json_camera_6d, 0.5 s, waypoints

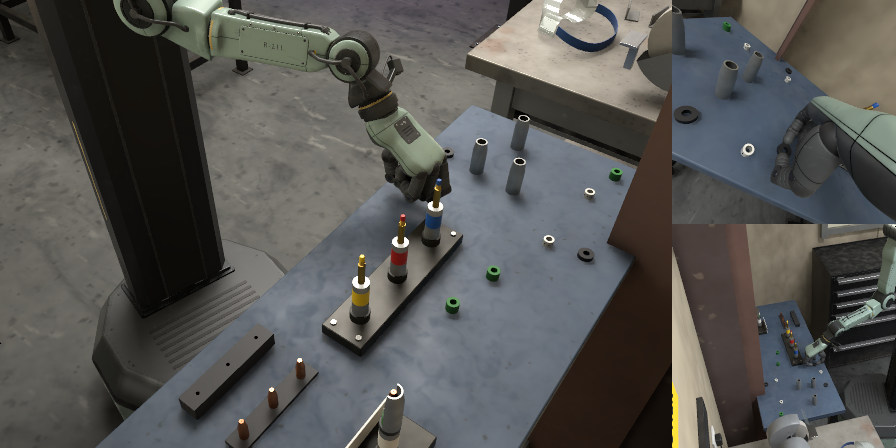R 133 -50 1122, 0 71 70, 75 46 -47, 8, tips 22 36 129, 24 74 130, 8 53 80, -14 50 71. Base. Camera 767, 0 -71 -70
{"arm": {"position": [0.133, -0.050, 1.122], "rotation": [0.658, -0.530, 0.534, 0.753, 0.464, -0.467], "gripper": 0.008, "thumb": [0.022, 0.036, 0.129], "index": [0.024, 0.074, 0.130], "middle": [0.008, 0.053, 0.080], "ring": [-0.014, 0.050, 0.071]}, "base": [0.000, 0.000, 0.000]}

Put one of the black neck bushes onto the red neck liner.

{"arm": {"position": [0.130, -0.096, 1.046], "rotation": [0.658, -0.527, 0.537, 0.753, 0.466, -0.465], "gripper": 0.000, "thumb": [0.022, 0.042, 0.127], "index": [0.025, 0.068, 0.128], "middle": [0.008, 0.053, 0.077], "ring": [-0.014, 0.051, 0.068]}, "base": [0.000, 0.000, 0.000]}
